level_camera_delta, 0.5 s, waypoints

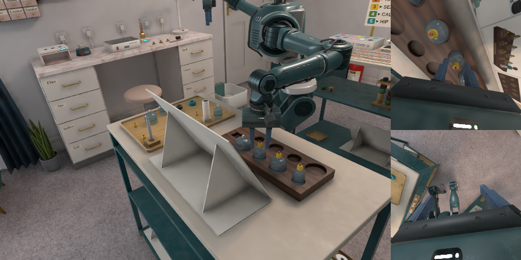R 61 220 1644, 0 100 0, 16 0 99, 110. L 165 472 697, 0 100 0, -99 0 17, 35. Base. Camera 558, -4 50 87, 100 9 0

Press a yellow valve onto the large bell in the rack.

R500500500 L487443522500500500500 B500500500
